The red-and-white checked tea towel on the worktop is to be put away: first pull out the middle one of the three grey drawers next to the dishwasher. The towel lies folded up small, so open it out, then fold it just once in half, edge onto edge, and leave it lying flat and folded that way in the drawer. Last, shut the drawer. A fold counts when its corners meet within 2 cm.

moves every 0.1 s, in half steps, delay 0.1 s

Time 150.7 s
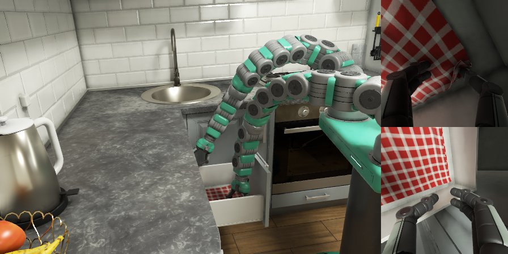C521 R496682595448585495415448502023t500480646i512519646m488519647e562569584 L546724555489599491579503439052t500537646i512467646m488467647e568595546

L498494504t500498500i500501500
L496492506500502500500t500494498i500505499m500506499
L495494510502504500500t500490498i500509499m500509499
L493496514502506500500t500499500i500500501m500499500
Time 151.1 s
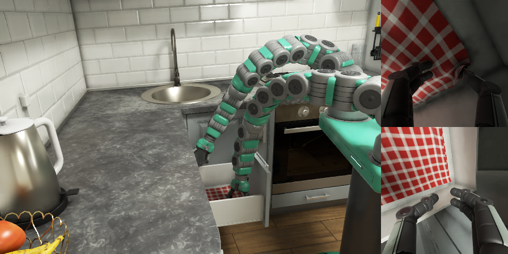C521 R496682595448585495415448502023t500480646i512519646m488519647e562569584 L546723556489599491578504438044t500531645i512470646m488471646e568594547

L491500517500506502500i500497501m500496501
L491502519500506502500
L495504514502506500500m500498500
L495504512
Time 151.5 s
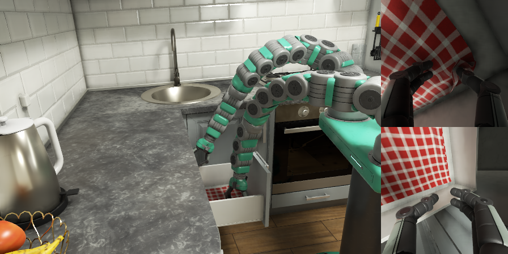C521 R496682595448585495415448502023t500480646i512519646m488519647e562569584 L544723560488599493575505435045t500532645i512470647m488469647e568595547

L496506508500502500500
L498508506500502500500
L498506504
L498504502
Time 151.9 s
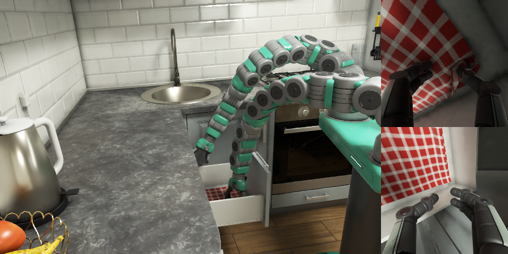C521 R496682595448585495415448502023t500480646i512519646m488519647e562569584 L543724561488599493574504433046t500532645i512469647m488469647e568597548

hold
hold
L496504504t500495500i500505500m500505500
L494502506
L494502506i500505500m500505500
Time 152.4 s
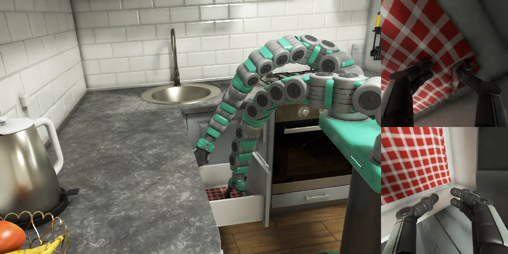C521 R496682595448585495415448502023t500480646i512519646m488519647e562569584 L543724562488599493574504433040t500530645i512473647m488472646e567597548

L494504504t500495500i500505500m500505500
L494502504502500502500i500505500m500505500
L494502504t500496500i500505500m500505500
L494504506502500502500t500496500i500505500m500505500
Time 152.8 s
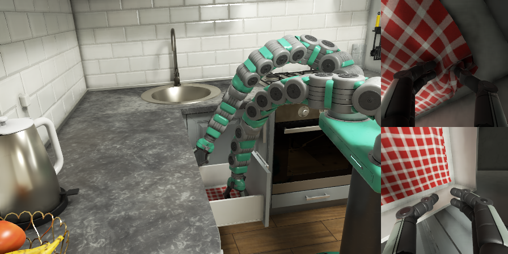C521 R496682595448585495415448502023t500480646i512519646m488519647e562569584 L542724562488599493574505433031t500526645i512478647m488478646e567597547

L494502506t500496500i500505500m500505500
L494502504502502504500t500496500i500505500m500505500
L494504504504502504500t500496500i500505500m500505500
L496504504504500504500t500496500i500505500m500505500
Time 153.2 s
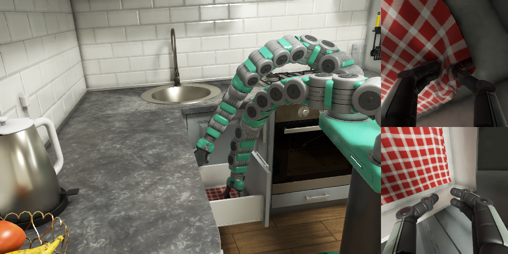C521 R496682595448585495415448502023t500480646i512519646m488519647e562569584 L541724564486599495574507433022t500522645i512484647m488483647e567598548

L494504504504500504500t500496500i500505500m500505500
L494504504504500504500t500496501i500505500m500505500
L494504504504500506500i500505500m500505500
L496504504t500496501i500505500m500505500
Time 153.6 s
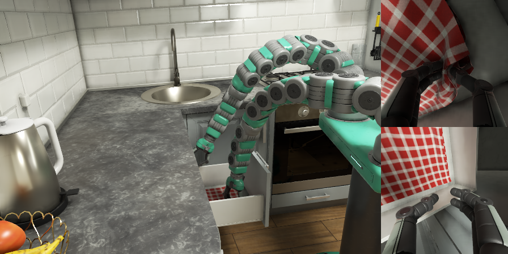C521 R496682595448585495415448502023t500480646i512519646m488519647e562569584 L540724564484599497574509433013t500518645i512488647m488488647e567597547

L496504504504502504500t500496500i500506500m500505500
L494504504t500495500i500506500m500506500
Lt500495500i500506499m500506499
Li500507499m500506499
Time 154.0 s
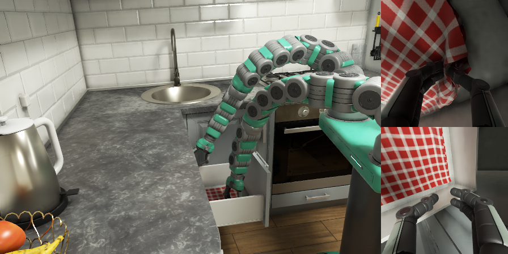C521 R496682595448585495415448502023t500480646i512519646m488519647e562569584 L539724565482598498573512433004t500514645i512493647m488493647e568597548

L498504502t500498500i500503499m500503499
Lt500494498i500507497m500506498
Lt500489495i500510495m500509496
L498500502t500488495i500511495m500509496
L498494502
L496484504i500510496
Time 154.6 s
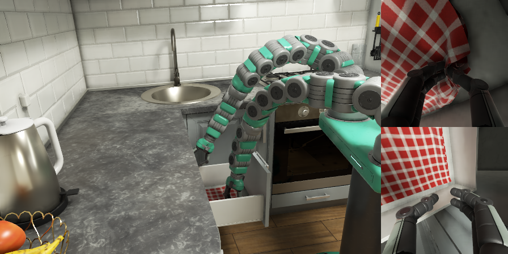C521 R496682595448585495415448502023t500480646i512519646m488519647e562569584 L539724565482598498573512433000t500513645i512495647m488496647e568597548

L496474504
L494466506
L494464508
L491462511
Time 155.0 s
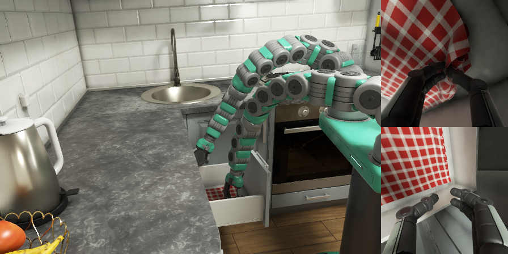C521 R496682595448585495415448502023t500480646i512519646m488519647e562569585 L538718566482598499573513433000t500512645i512496647m488497647e568591548

L489460513
L485458515
L485462517
L483466519
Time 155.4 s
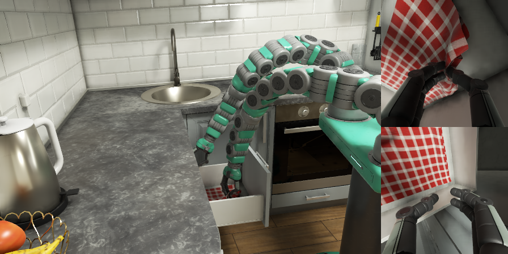C521 R496682595448585495415448502023t500480646i512519646m488519647e562569585 L536710569482598499573513433000t500512645i512496647m488497647e567585548

L483470519
L487478515
L493486510
L496494504
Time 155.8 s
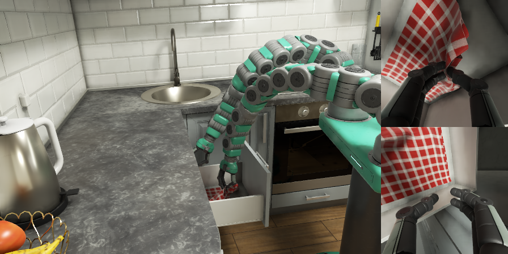C521 R496682595448585495415448502023t500480646i512519646m488519647e562569585 L532704572482598499573513433000t500512645i512496647m488497647e567581549

hold
hold
hold
hold
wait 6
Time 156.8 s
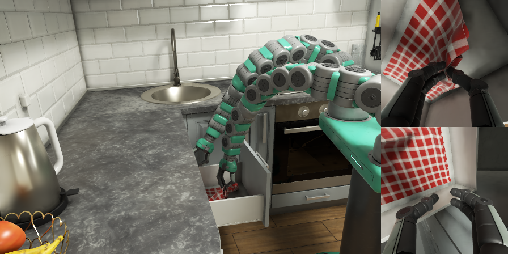C521 R496682595448585495415448502023t500480646i512519646m488519647e562569584 L532703573482598499573513433000t500512645i512496647m488497647e567580550

hold
L498502502498500500500
L496504504
L494510508498500502500
L493514510496500504500e509520516
L491516513496500504500e511526519
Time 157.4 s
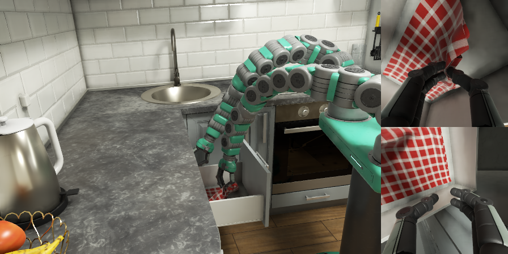C521 R496682595448585495415448502023t500480646i512519646m488519647e562569584 L531704574481598498573512433000t500512645i512496647m488497647e567582550

L489516515496500504500e509526516
L489516515
L491518511498500504500
L490520509
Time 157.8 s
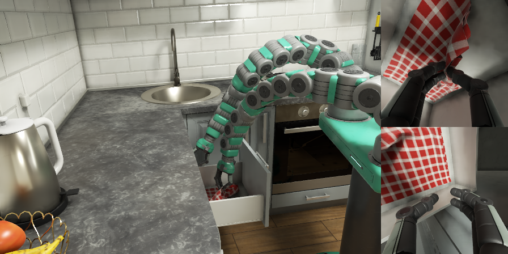C521 R496682595448585495415448502023t500480646i512519646m488519647e562569584 L528708577479598495573512432000t500512645i512496647m488497647e568589554

L492520508498500502500
L494520506
L496522504
L498522500
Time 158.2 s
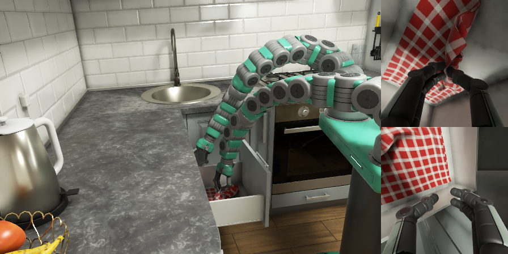C521 R496682595448585495415448502023t500480646i512519646m488519647e562569584 L527712578478597493573512432000t500512645i512496647m488497647e568594555

L500522500e496522492
L502516500e493518490
L502510500e496512492
L500504500e498506496
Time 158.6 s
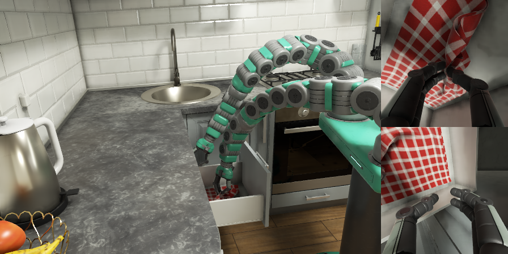C521 R496682595448585495415448502023t500480646i512519646m488519647e562569585 L527717578478597493573512432000t500512645i512496647m488497647e567599553

Le498502498
L500500500
hold
hold
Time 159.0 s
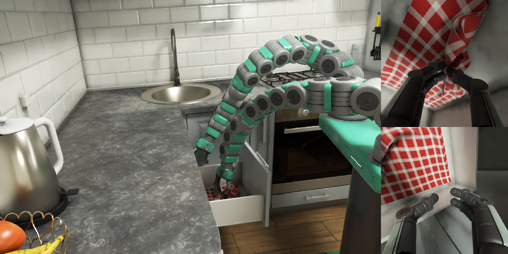C521 R496682595448585495415448502023t500480646i512519646m488519647e562569584 L527717578478597494572512432000t500512645i512496647m488497647e567599553

L500494498
L502486498
L504476496
L508470494
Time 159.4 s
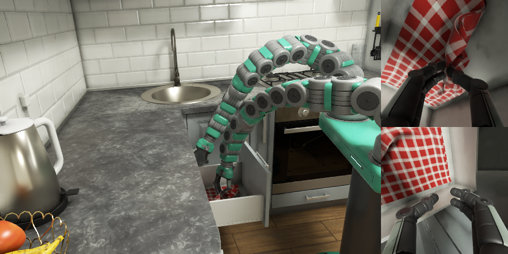C521 R496682595448585495415448502023t500480646i512519646m488519647e562569585 L527715578478597494572512432000t500512645i512496647m488497647e567597553

L509468489
L511466487
L513468485
L517474481500500498500
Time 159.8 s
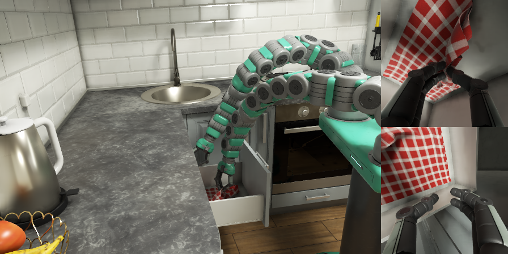C521 R496682595448585495415448502023t500480646i512519646m488519647e562569585 L529708576477597494572513432000t500512645i512496647m488497647e568589553

L517476481
L515476483
L513486485500500498500
L509492489
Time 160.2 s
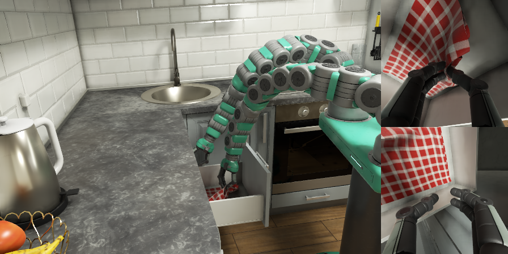C521 R496682595448585495415448502023t500480646i512519646m488519647e562569585 L533703571478597494572513432000t500512645i512496647m488497647e570581552

L504494496
hold
hold
hold
hold
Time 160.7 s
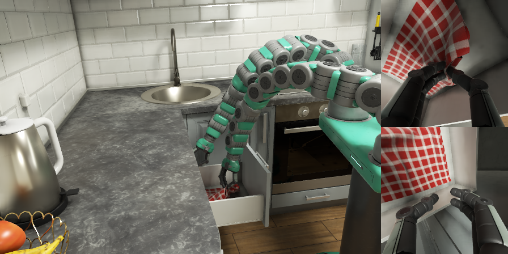C521 R496682595448585495415448502023t500480646i512519646m488519647e562569585 L534702571479598494572512432000t500512645i512496647m488497647e570579551

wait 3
R500490506 L500502500
R503478514e488474501 L498506502
R507464522e482458501 L496508502
R509458523e486452505 L496510504
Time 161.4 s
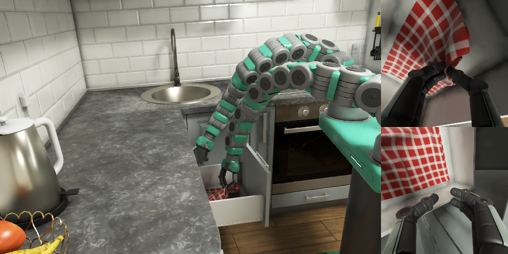C521 R496679597447585495415447501023t500480646i512519646m488519647e561566584 L534703571479598494573512432000t500512645i512496647m488497647e570580551

R507464518e494464506 L494510508
R505480512e498478506 L493510510
R502490506 L491510511
L489508511
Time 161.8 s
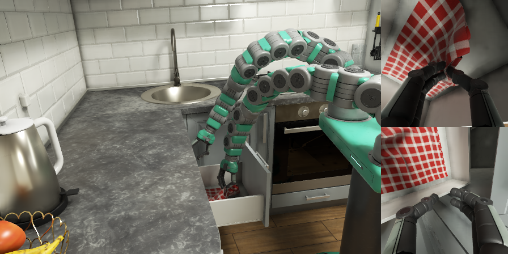C521 R498673601448585495415448502023t500480646i512519646m488519647e560559585 L532705573479598494573512432000t500512645i512496647m488497647e569582552

L489506513
L489506515500500502500
L489506515
L489506515
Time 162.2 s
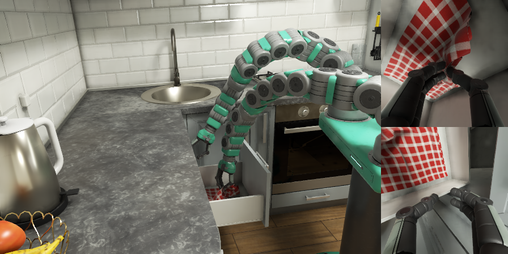C521 R498672601448585495415448502023t500480646i512519646m488519647e560558585 L529707575478597494573512432000t500512645i512496647m488497647e568586552

L489508513
L489508513
L489506513500500502500
L489506513
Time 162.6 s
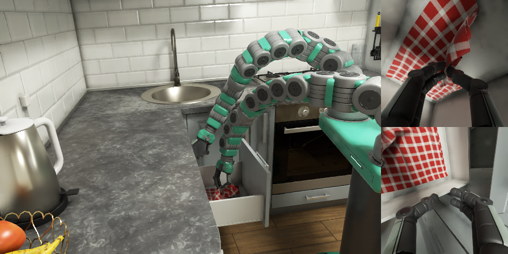C521 R498672601448585495415448502023t500480646i512519646m488519647e560558585 L527708578478597494573512432000t500512645i512496647m488497647e567589553

L492506508
L494504504
hold
L498498502500500500500
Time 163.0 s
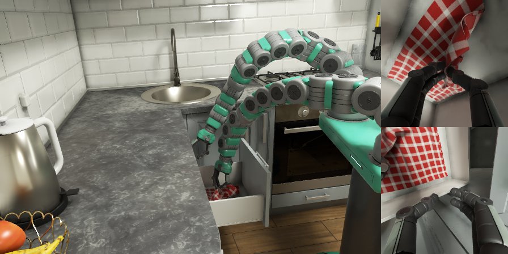C521 R498672601448585495415448502023t500480646i512519646m488519647e560558585 L525709580478597494572512432000t500512645i512496647m488497647e567592553

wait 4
L500500500
hold
L500496500
L500488500
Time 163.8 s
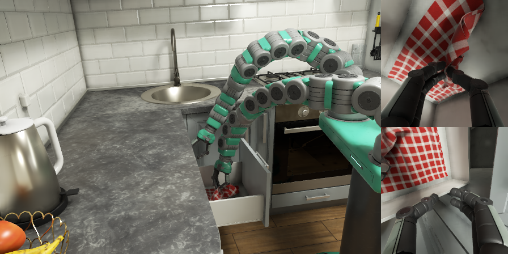C521 R498672601448585495415448502023t500480646i512519646m488519647e560558585 L525709580478597494572512432000t500512645i512496647m488497647e567592553

L502480498
L502474496
L504472496
L506472494
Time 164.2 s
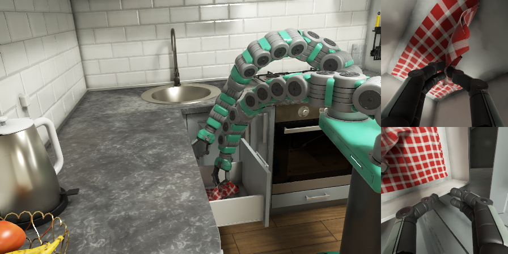C521 R498672601448585495415448502023t500480646i512519646m488519647e560558585 L525704580477597494572513432000t500512645i512496647m488497647e567588553

L506472492
L504472494
L504474496
L506480494
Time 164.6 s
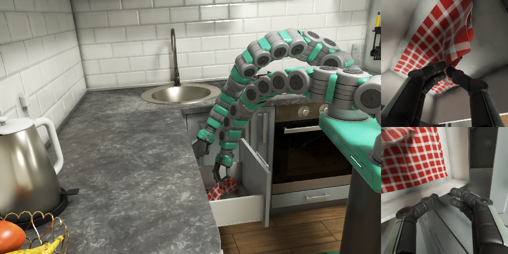C521 R498672601448585495415448502023t500480646i512519646m488519647e560558585 L527698578477597494572513432000t500512645i512496647m488497647e568581553

L506486494
L504492496
L502496498
hold
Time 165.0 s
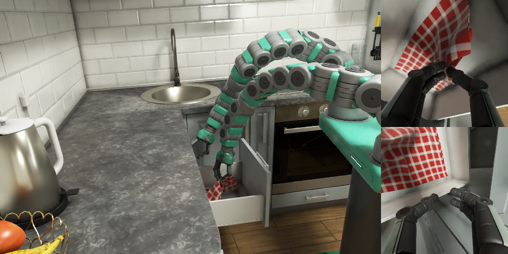C521 R498672601448585495415448502023t500480646i512519646m488519647e560558585 L528695577478597494572512432000t500512645i512496647m488497647e568577553

hold
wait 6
L504502498
L506504494
L509508489
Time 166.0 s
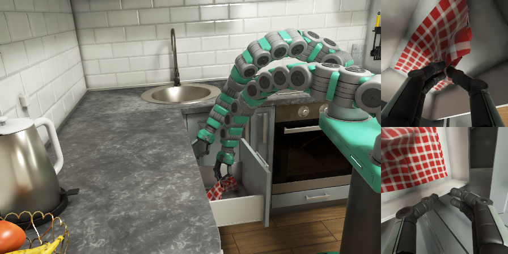C521 R498672601448585495415448502023t500480646i512519646m488519647e560558585 L528696577478597494573512432000t500512645i512496647m488497647e569577552

L513510485500500498500
L517512483502500498500
L515512481
L513510483
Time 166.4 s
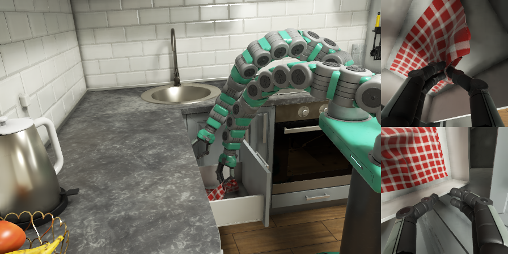C521 R498672601448585495415448502023t500480646i512519646m488519647e560558585 L532698573478597494573512432000t500512645i512496647m488497647e569577551

L510506491
L504504498
L498504500
L496506504
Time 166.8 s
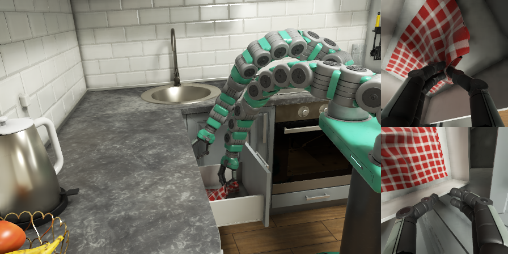C521 R498672601448585495415448502023t500480646i512519646m488519647e560558585 L533699572479598494573512432000t500512645i512496647m488497647e570577551

L494510506
L494512508
L492512508
L490510509
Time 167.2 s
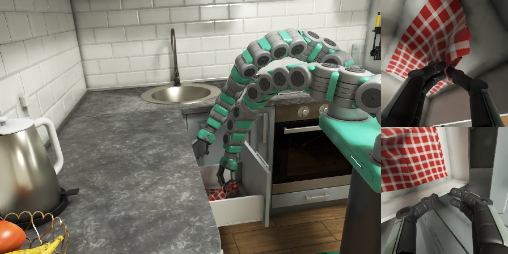C521 R498672601448585495415448502023t500480646i512519646m488519647e560558585 L531701573478597494573512432000t500512645i512496647m488497647e569580551

L491510511
L489510513498500502500
L489508513
L489508515
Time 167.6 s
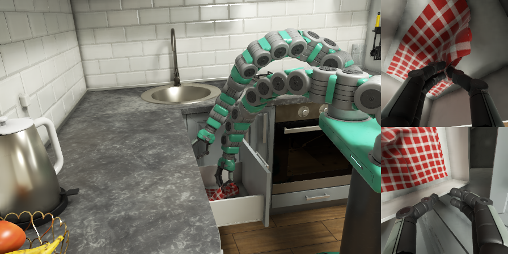C521 R498672601448585495415448502023t500480646i512519646m488519647e560558585 L529704576478597493573512432000t500512645i512496647m488497647e568584552

L489508515
L487508515500500502500
L487508513
L491508513
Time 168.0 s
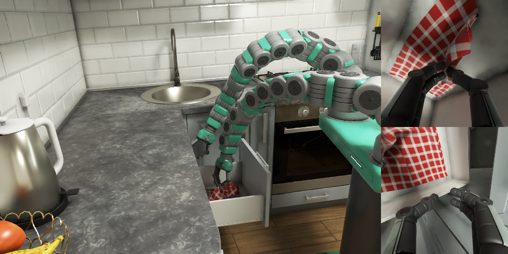C521 R498672601448585495415448502023t500480646i512519646m488519647e560558585 L526705579477597493572512432000t500512645i512496647m488497647e567587553

L491510511498500500500
L489508513
L489506515500500502500
L492504508
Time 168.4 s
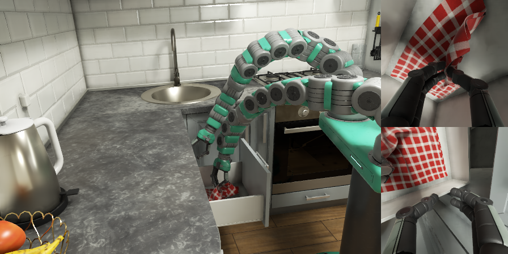C521 R498672601448585495415448502023t500480646i512519646m488519647e560558585 L524707582477597492573512432000t500512645i512496647m488497647e566592553

L496504504
L498502502
L500502502
hold
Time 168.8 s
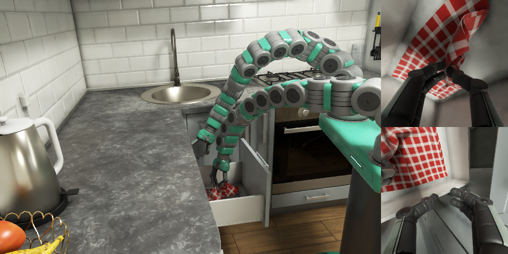C521 R498672601448585495415448502023t500480646i512519646m488519647e560558585 L523708582477597492573512432000t500512645i512496647m488497647e566594554

hold
hold
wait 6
Le493508488
hold
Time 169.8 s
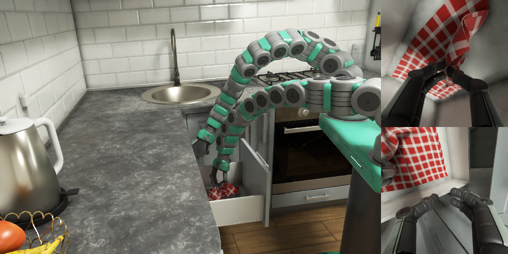C521 R498672601448585495415448502023t500480646i512519646m488519647e560558585 L523708583477597492573512432000t500512645i512496647m488497647e566594554

Le491512482
R500500500 L498500500500500500500
Le493514480
Le493514478
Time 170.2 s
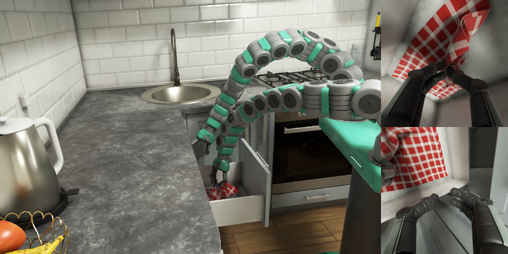C521 R498672601448585495415448502023t500480646i512519646m488519647e560558585 L523708583476597492573512432000t500512645i512496647m488497647e565596551

L498498500
L498496502
L500492502e498500494
L498488502e497500488
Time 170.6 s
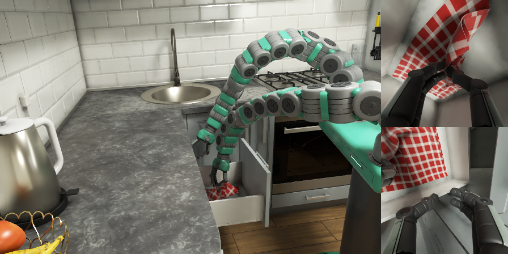C521 R498672601448585495415448502023t500480646i512519646m488519647e560558585 L523707583477597492572512432000t500512645i512496647m488497647e564598548

L498486502e498496492
R500500500 L498488500
L500488502
L500492500e498500492
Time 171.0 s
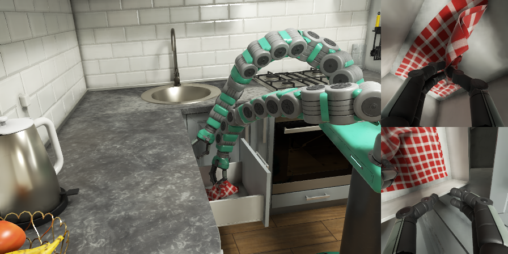C521 R498672601448585495415448502023t500480646i512519646m488519647e560558585 L522704583476597492572512432000t500512645i512496647m488497647e564597547

L500494500e497506490
hold
hold
hold
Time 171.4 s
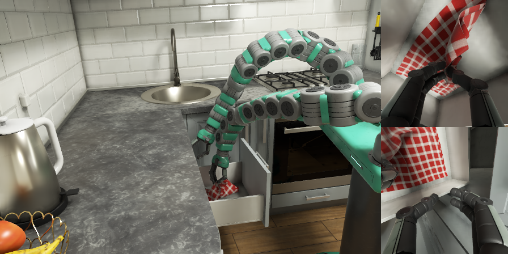C521 R498672601448585495415448502023t500480646i512519646m488519647e560558585 L522703583477597492573512432000t500512645i512496647m488497647e564597545

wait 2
L498506498
L496512496
L495518490
L493524488502500500500
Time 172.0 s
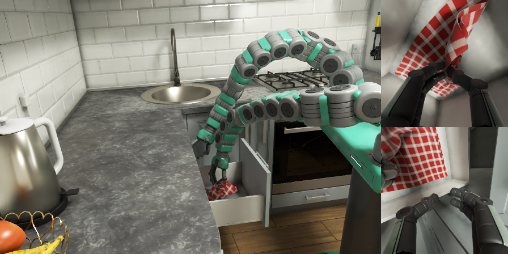C521 R498672601448585495415448502023t500480646i512519646m488519647e560558585 L522705583477597492572512432000t500512645i512496647m488497647e563598545

L491528486
L491530484502500498500
L491530484
L493530486
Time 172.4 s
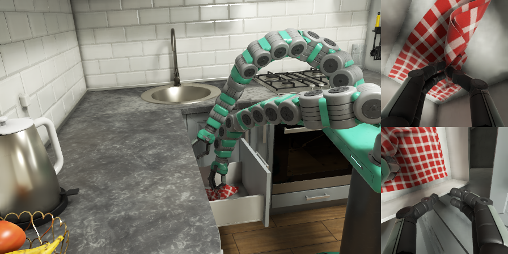C521 R498672601448585495415448502023t500480646i512519646m488519647e560558585 L520711580478597493573512432000t500512645i512496647m488497647e562602543

L497528490
L502528492
L502528494e500516504
L500524494e501510510
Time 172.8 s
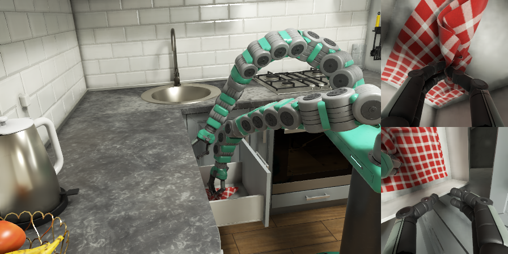C521 R498672601448585495415448502023t500480646i512519646m488519647e560558585 L520718577478597493573512432000t500512645i512496647m488497647e561609542

L498516496e501504510
L500510500e500502508
L500506500e500500504
Lm500508496
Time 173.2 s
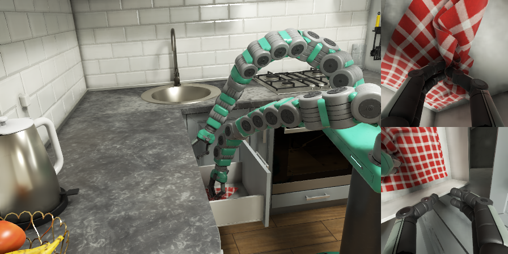C521 R498672601448585495415448502023t500480646i512519646m488519647e560558585 L520720577478597493573512432000t500512645i512496647m488497647e561609543

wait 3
Li500509496
Lt500496497i500502497m500501498
Lt500506499i500489499m500488500
Lt500514501i500480500m500479501
Lt500515502i500479501m500479501
